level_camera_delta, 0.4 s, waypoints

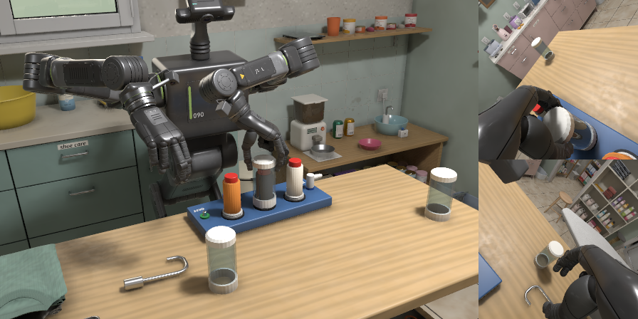R -153 372 830, 0 100 0, 70 0 -72, 50, tips 15 14 124, 24 79 126, 6 80 125, -10 40 66, -21 39 59. L 46 434 993, 0 100 0, -100 0 4, 49, tips 14 -14 125, 24 -79 126, 6 -79 125, -10 -43 56, -22 -42 51. Camera 576, -1 39 92, 100 3 0

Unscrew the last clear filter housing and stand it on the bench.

R499501500499501500499t500500500i500500500m500500500r500500501l500500499 L498500500500461500485t504466491i498518497m500518495r500501499l500500500
